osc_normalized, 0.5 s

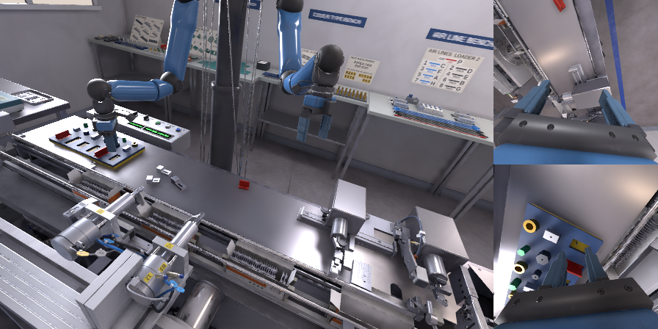R 380 -512 973, -3 0 -100, 100 4 -3, 36. L 661 161 1185, 21 -2 -98, -38 92 -10, 94. Base. Camera 1265 -220 1523, -78 23 -58, 20 97 12

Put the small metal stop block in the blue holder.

[0.321, 0.482, 0.000, -0.006, -0.018, -0.581, 0.24, 0.000, 0.000, 0.000, 0.000, 0.000, 0.000, -1.00, 0.000, 0.000, 0.000]
